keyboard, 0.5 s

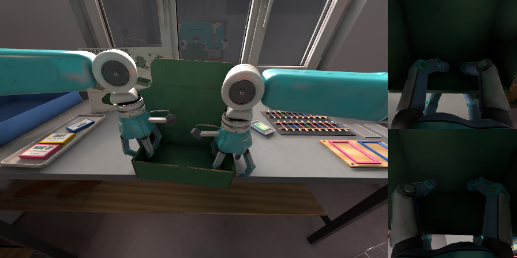R 97 285 237, 4 100 0, 74 -3 67, 70, tips 0 -42 123, 39 0 122, 0 42 123, -42 0 123. L -134 263 262, 4 100 0, 64 -3 -77, 14, tips 0 16 119, 16 0 118, 0 -11 117, -12 0 117. Base. Head 0 35. Camera 1042, 0 57 82, 100 0 0

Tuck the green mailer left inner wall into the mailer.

R> r11 w7 q1 index 4 0 0 L> f4 w5 q1 x14 thumb 0 -4 -3 index -6 1 -5 middle 1 4 -3 ring 2 1 -2
